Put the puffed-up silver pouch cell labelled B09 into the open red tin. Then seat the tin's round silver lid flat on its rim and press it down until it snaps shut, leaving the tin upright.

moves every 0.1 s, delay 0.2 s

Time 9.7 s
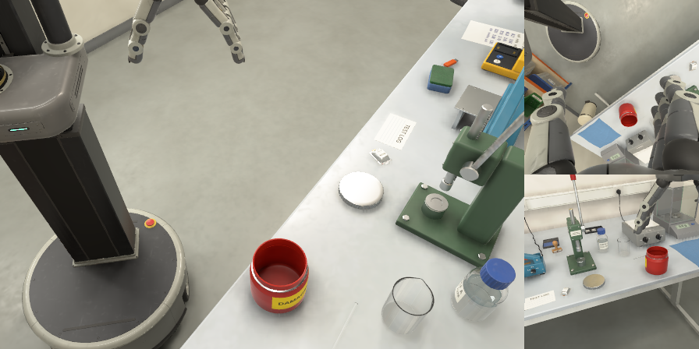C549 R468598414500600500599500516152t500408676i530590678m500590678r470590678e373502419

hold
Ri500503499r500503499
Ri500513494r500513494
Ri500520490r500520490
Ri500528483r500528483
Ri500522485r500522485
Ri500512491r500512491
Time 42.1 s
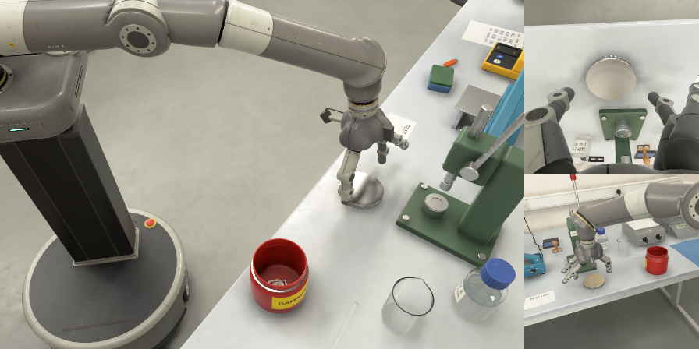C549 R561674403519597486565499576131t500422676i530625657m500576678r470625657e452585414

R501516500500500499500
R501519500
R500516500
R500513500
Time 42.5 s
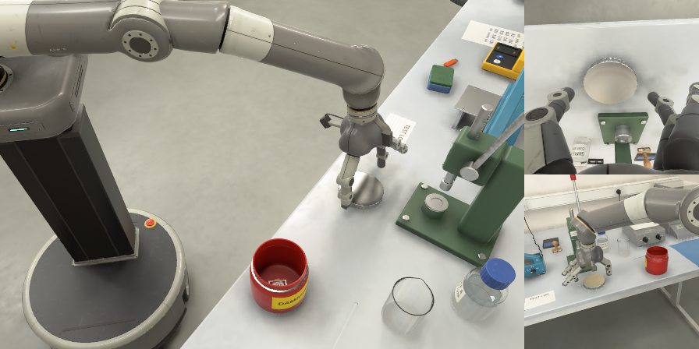C549 R561679403519597486565498576131t500422676i530625657m500576678r470625657e452589414

R500510500
R500506500
hold
hold
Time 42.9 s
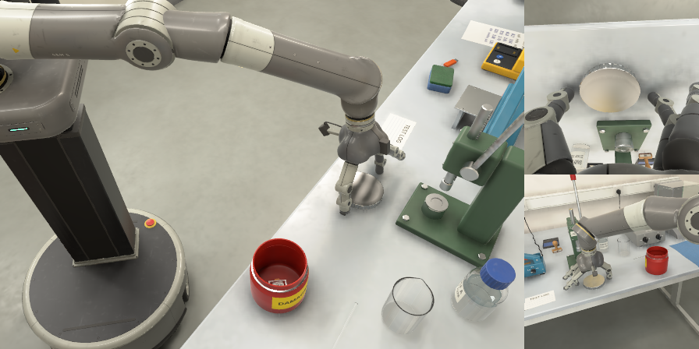C549 R561683404519597485565499576132t500421676i530625657m500576678r470625657e453592414

Rt500510500m500492500
Rt500514500m500488500
Rm500488500
Rm500488500
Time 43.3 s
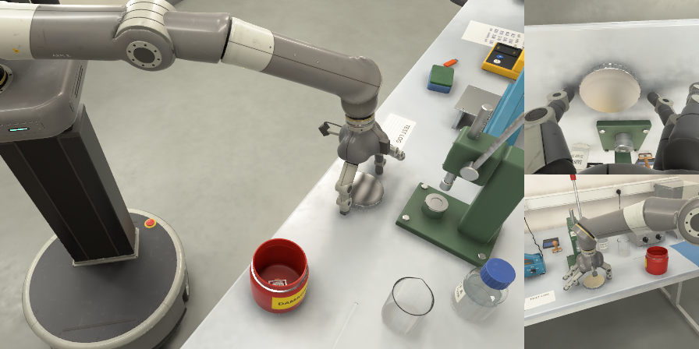C549 R561683403519597485565499576121t500426675i530625657m500570678r470625657e453593414

Rt500507501m500488500
Rt500507500m500494500
R500503500t500509500m500494500
Rt500510500
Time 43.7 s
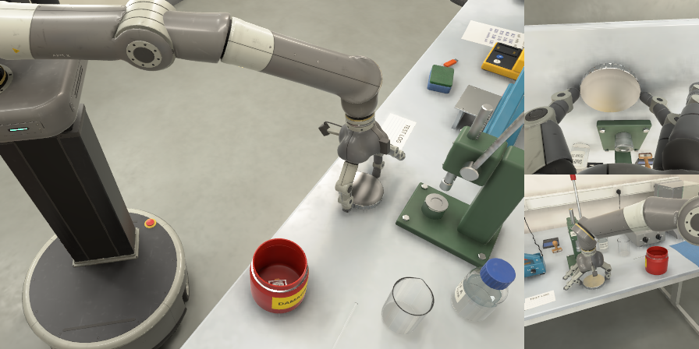C549 R561683403519597485565499576104t500432676i530625657m500559678r470625657e453592414

Rt500501501i500499501m500493500r500499501
Rt500508501i500494505m500481499r500496504
Rt500516501i500493506m500469497r500493506
Rt500520500i500492506m500468496r500491507
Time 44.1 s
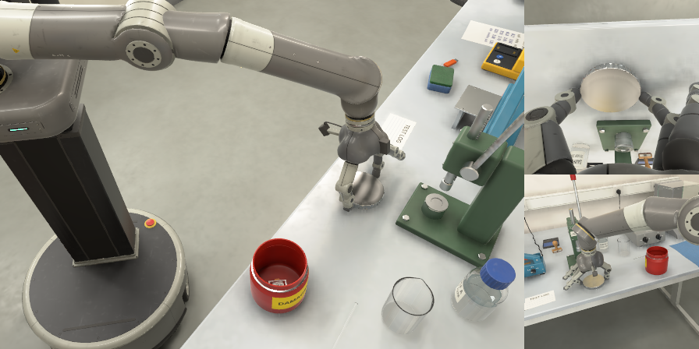C549 R562683404519597485565499576100t500434676i530623658m500557678r470624658e453592414

Rt500525499i500492506m500466495r500490508
Ri500492506r500493505
Ri500492505m500466495
Ri500492505r500498501
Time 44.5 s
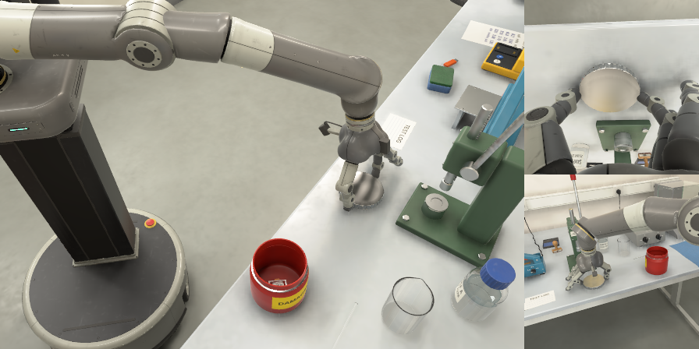C549 R562683404520597485565499576097t500435675i530613666m500555678r470611669e453592414

Rt500523500i500492505r500497502
Rt500522500i500492505m500467496r500495503
R498498497i500492505m500468496
R494489493t500521500i500492504m500469496
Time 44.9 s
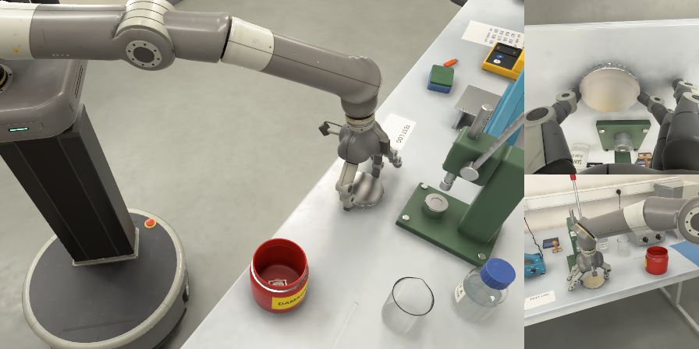C549 R562683404519597485565499576097t500435675i530604672m500555678r470607671e453592414

R491475489r500497501
R487463485r500497501
R482461480i500498501m500470496r500497502
R478465475t500520500r500495502
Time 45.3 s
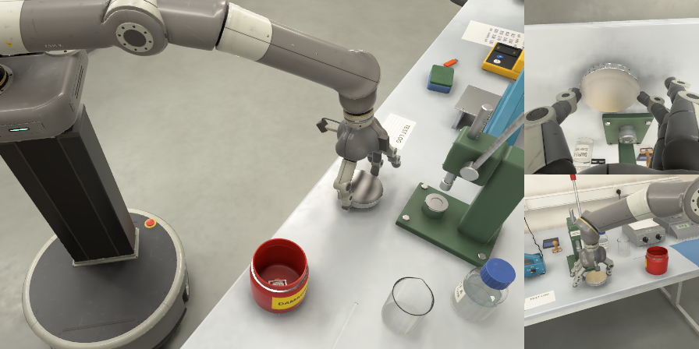C549 R558674399520597485565498576097t500435675i530596676m500555678r470602673e450577410

R475470471t500521500m500468496
R473476468t500523499i500499500m500466495r500498501
R471481465t500524500r500497501
R469486463
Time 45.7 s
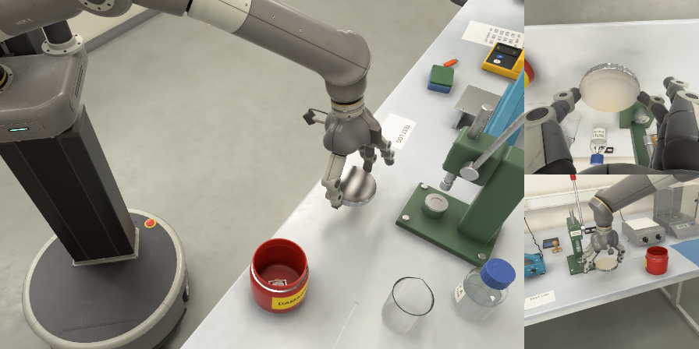C549 R547660387520597486565498576097t500435675i530595676m500555678r470597675e442557401

R469489463
R469490464m500465495
R469490464
R469490463
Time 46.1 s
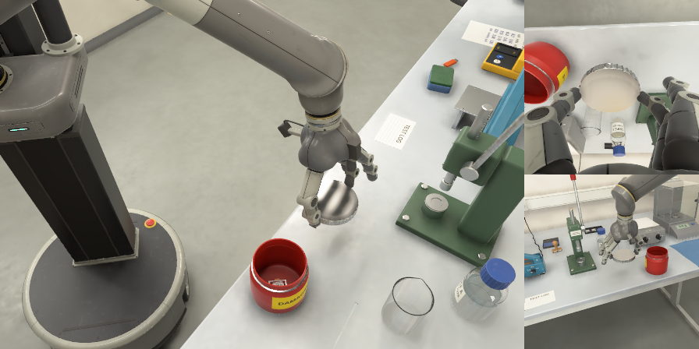C549 R534655370520597486565498576097t500435676i530594676m500555678r470594676e432544392

R470490463
R470490463
R470492464
R472495465
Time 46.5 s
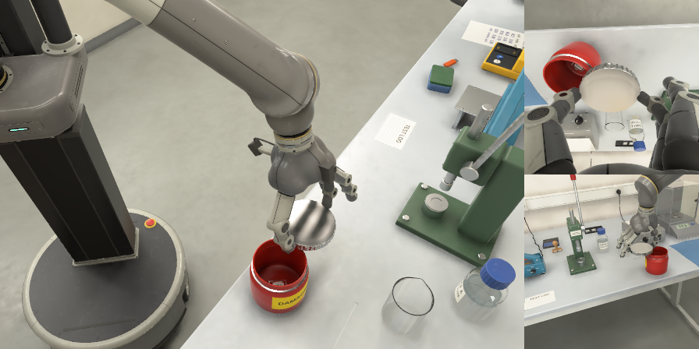C549 R520650353520597486565498576097t500435676i530594676m500555678r470594676e422537384

R478501473
R486509484
R493510493
R497505497
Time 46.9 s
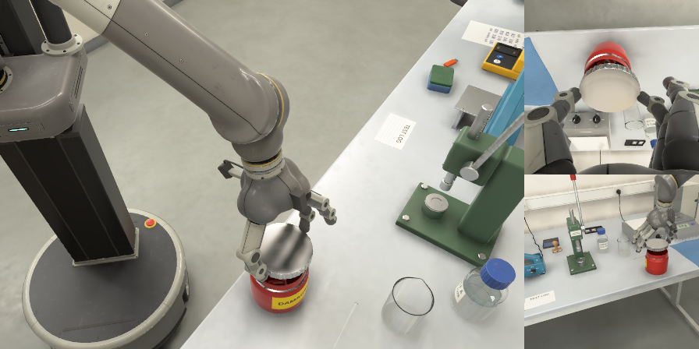C549 R511651342520597486565498576097t500435676i530594676m500555678r470594676e416534378

hold
hold
hold
hold
hold
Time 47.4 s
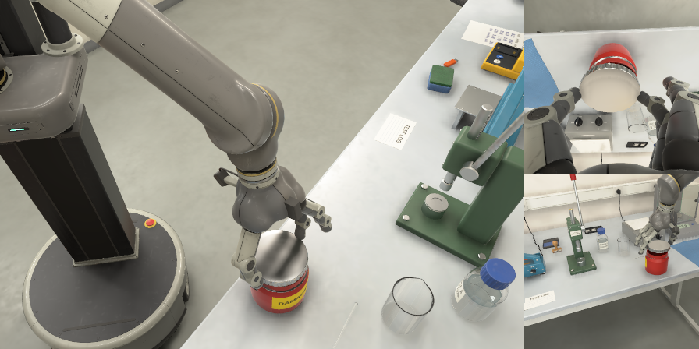C549 R510652341519597486565498576097t500435676i530594676m500555678r470594676e416534378

hold
R501500501
R502502502
R503503503
R502504502
R500505500
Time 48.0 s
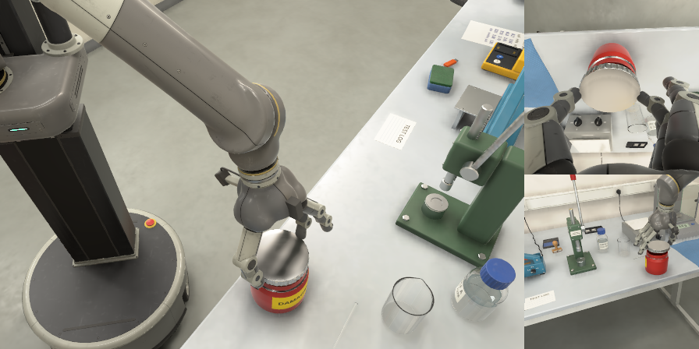C549 R511653341519597486565498576097t500435676i530594676m500555678r470594676e417535378

R499505500
R500505500
R500505500
R500505500
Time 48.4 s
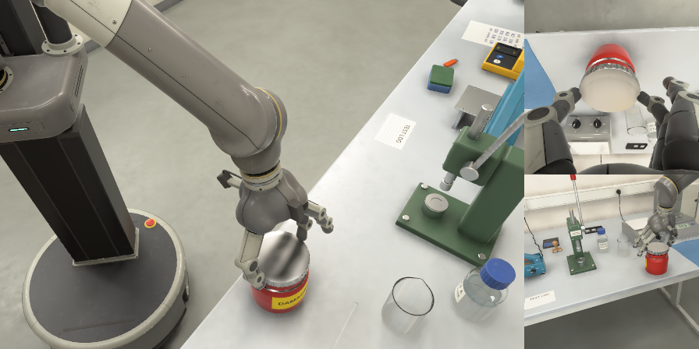C549 R511655342519597486565498576097t500435676i530594676m500555678r470594676e418536378

R500505500
R500506500
R500506500
R500505500
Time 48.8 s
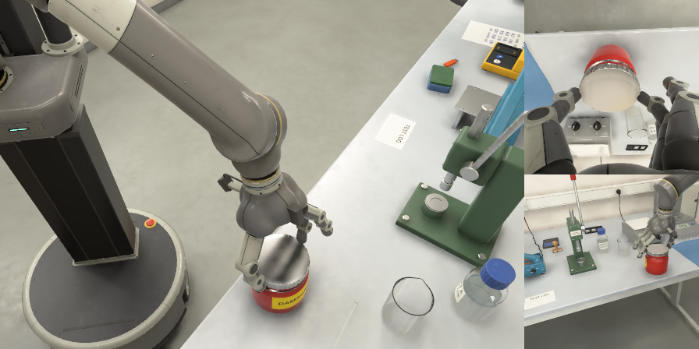C549 R511657342519597486565498576097t500435676i530594676m500555678r470594676e419537377

R499505500
R500500500
hold
R500500500
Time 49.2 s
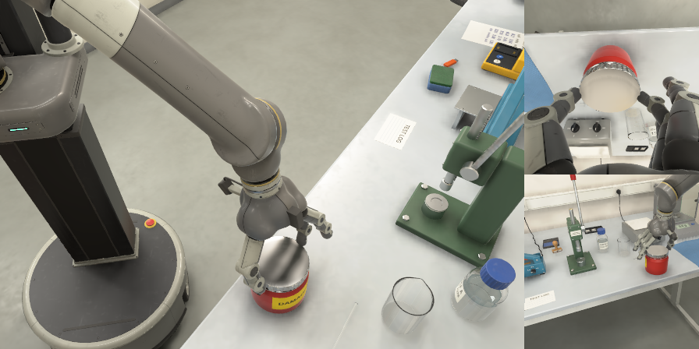C549 R511659342520597485565498576097t500435676i530594676m500556678r470594676e419538377

hold
hold
hold
R500502500
R500504500
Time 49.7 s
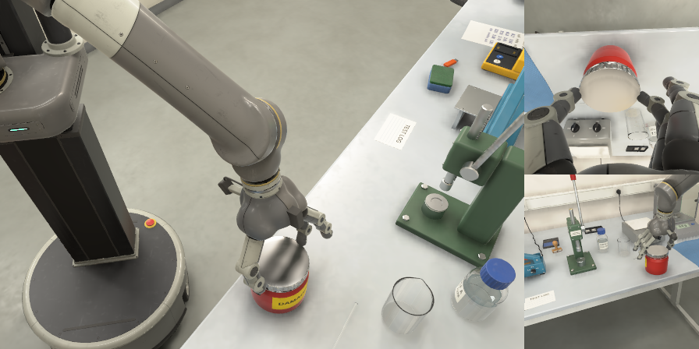C549 R511659342519597486565498576097t500435676i530594676m500555678r470594676e419538377

R499505500
R499507500
R500509500
R500510500
hold
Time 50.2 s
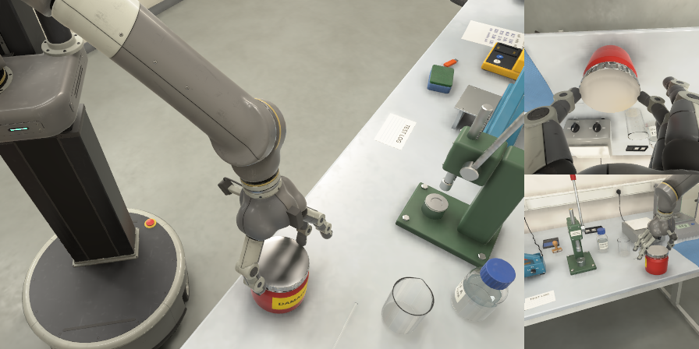C549 R511659342520597485565498576097t500435676i530594676m500556677r470594676e420538377

R500509500
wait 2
R500507500t500512500m500482499
R500505500t500499500m500499500
R500503500t500499500m500501500
R499499500t500498500m500502500
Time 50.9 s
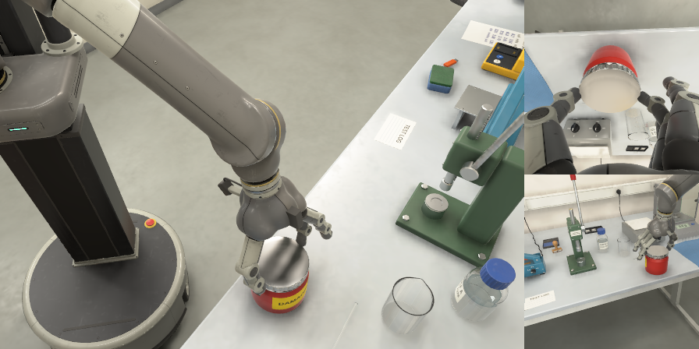C549 R511659342520597485565499576098t500435676i530594676m500556677r470594676e420538377

R500489500t500497501m500503501
R499479500t500490501i500509496m500511500r500509496
R495469501t500488501i500519490m500517500r500517491
R491463503t500490500i500520489m500513500r500517490
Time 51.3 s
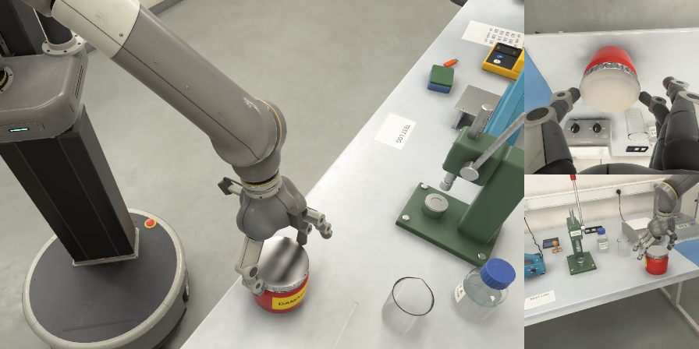C549 R511657342520597486565498576106t500431676i530595676m500560678r470595676e418536378

R484463508t500496499i500516489r500516489
R477466512t500501499i500511491r500515489
R474469513t500502500i500505496
R475474511t500502500i500506495r500507495
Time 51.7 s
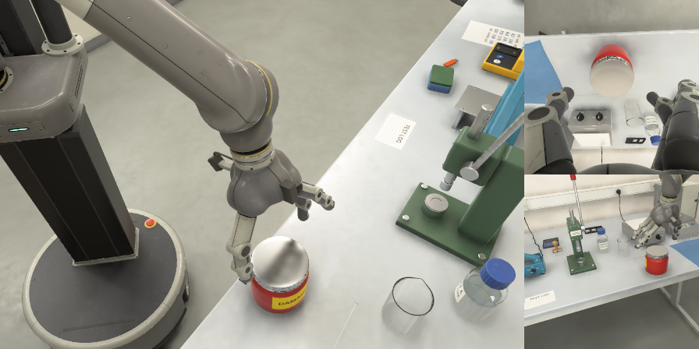C549 R506641344520597486565498576130t500421676i530616664m500574678r470615665e408525382

R481481509
R488487507i500505496r500501499
R494494504i500505496
Ri500505496r500502498
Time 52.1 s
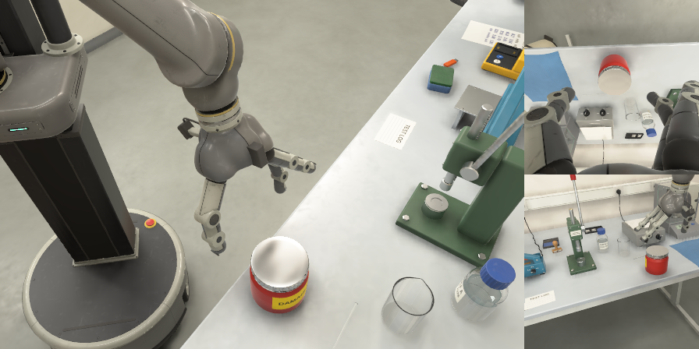C549 R496630349520597485565498576128t500423676i530619662m500574678r470623658e399517387

hold
Rr500503497
hold
hold
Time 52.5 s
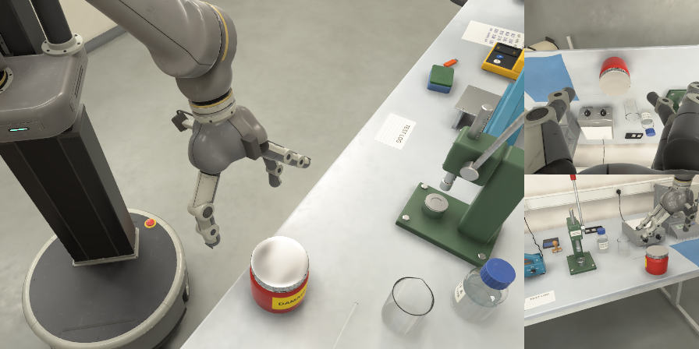C549 R495630349520597486565498576128t500424676i530624658m500575678r470622659e399517387

hold
hold
hold
hold
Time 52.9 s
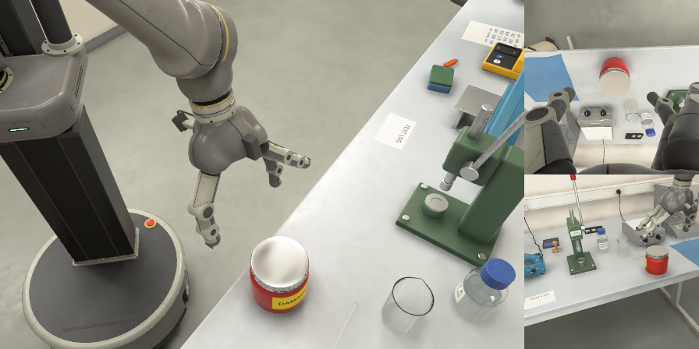C549 R495630349519597486565498576128t500424676i530624657m500575678r470622659e399517387

hold
hold
hold
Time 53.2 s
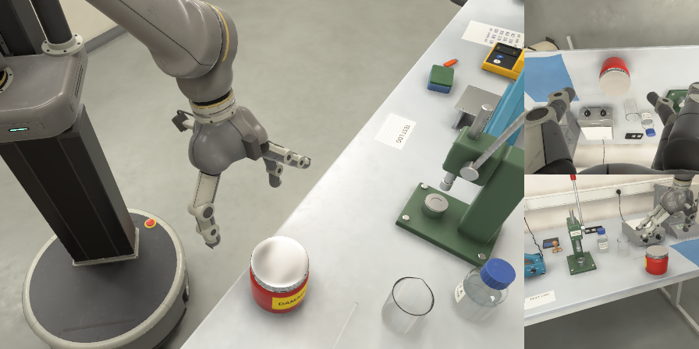C549 R495630349519597486565498576128t500424676i530624657m500575678r470622659e399517387

hold
hold
hold
hold
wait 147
done
